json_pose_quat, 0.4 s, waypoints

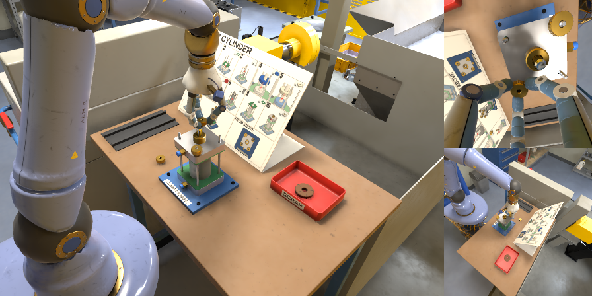R 473 92 175, 0 0 -100, -63 78 0, 21, tips 0 -17 146, 17 10 146, -16 9 146. Base. Camera 1 -407 646, 57 52 -64, 69 -72 3
{"arm": {"position": [0.473, 0.092, 0.175], "rotation": [0.001, 0.333, -0.943, -0.001], "gripper": 0.021, "thumb": [0.000, -0.017, 0.146], "index": [0.017, 0.010, 0.146], "middle": [-0.016, 0.009, 0.146]}, "base": [0.000, 0.000, 0.000]}

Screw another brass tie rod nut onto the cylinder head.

{"arm": {"position": [0.474, 0.091, 0.170], "rotation": [0.002, 0.332, -0.943, 0.000], "gripper": 0.006, "thumb": [0.000, -0.011, 0.143], "index": [0.005, 0.005, 0.141], "middle": [-0.003, 0.004, 0.140]}}
